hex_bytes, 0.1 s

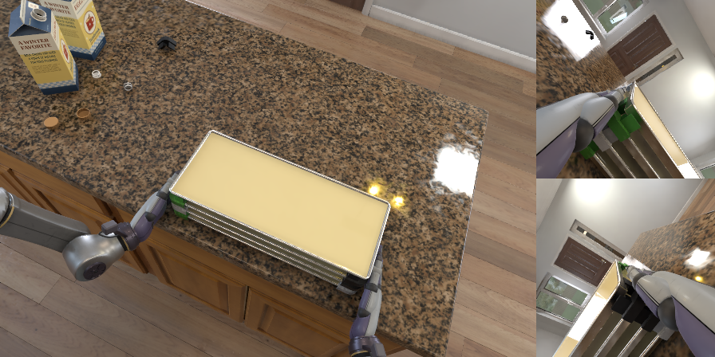R 210 764 256, -63 1 78, 77 17 62, 30, tips 56 115 82, 34 160 105, 6 164 117, -22 155 111. L -99 766 391, 100 2 6, 6 -15 -99, 31, tips 55 -115 83, 34 -160 105, 5 -165 117, -22 -156 111. Camera 1743, 7 85 53, 100 -8 0

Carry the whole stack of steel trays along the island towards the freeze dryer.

7FC80E7D97F17EA80BBA38008008008008008008008137ED80180C8018007EE7DB800800800B8E800800800800800800800800800800800800
